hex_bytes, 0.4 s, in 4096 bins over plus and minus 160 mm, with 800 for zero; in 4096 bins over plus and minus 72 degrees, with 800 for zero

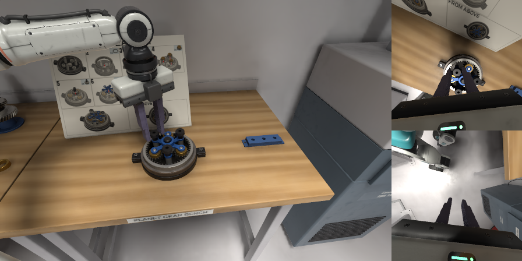R 376 305 12, 0 100 0, 28 0 96, 30. L -115 337 391, 0 100 1, 76 0 65, 33. Base. Head 22 40. Camera 1273, 0 65 76, 100 0 0

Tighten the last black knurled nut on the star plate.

800800800800800800C378007FE8038087FF2CBBE1800800800800800
